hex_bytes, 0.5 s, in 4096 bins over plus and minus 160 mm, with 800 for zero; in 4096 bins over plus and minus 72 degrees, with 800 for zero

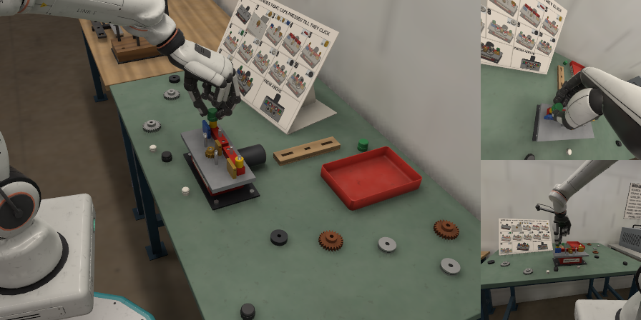R -68 615 944, 0 100 1, 100 0 2, 16, tips 22 46 176, 34 83 178, 9 85 178, -14 61 80, -31 60 72. Base. Camera 755, 0 64 77, 100 0 0

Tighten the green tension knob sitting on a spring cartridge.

7F37FF8088047FCCEBFDA800800800800800800800800800800800800800800800800800800
